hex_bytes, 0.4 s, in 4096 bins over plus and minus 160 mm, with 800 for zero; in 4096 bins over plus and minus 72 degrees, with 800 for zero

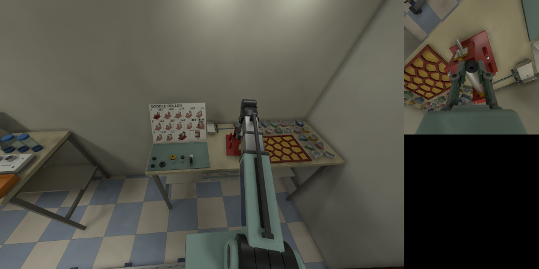R 246 616 623, 0 100 0, -87 0 49, 25. Base. Camera 791, 0 69 72, 100 0 0

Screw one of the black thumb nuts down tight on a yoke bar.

80D7F18017FF7F1CAED78800800800
